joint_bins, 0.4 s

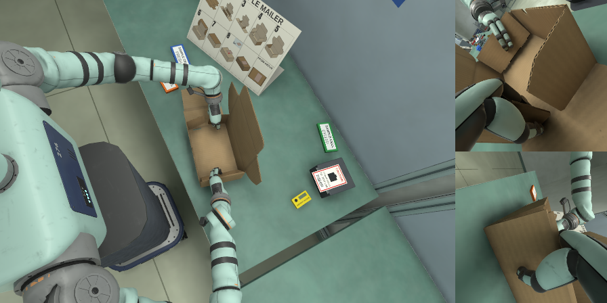R joints 41 50 -79 102 31 -12 1, 407 -84 36, 45 18 -88, 8 97 24, 28, tips 18 35 102, 18 86 104, 3 66 105. L joints 41 26 -38 56 106 -84 -64, 489 138 15, 9 -1 -100, 19 98 1, 0, tips 9 -29 104, 16 -39 104, 4 -41 104. Torso joints 390. Base. Camera 231 -232 971, 25 24 -94, 89 -44 12

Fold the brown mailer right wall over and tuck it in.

125 124 128 121 125 132 126 40 128 128 128 128 128 128 128 128 128 128 129 128 131 129 126 131 0 128 128 128 128 128 128 128 128 128 128 128 128 128
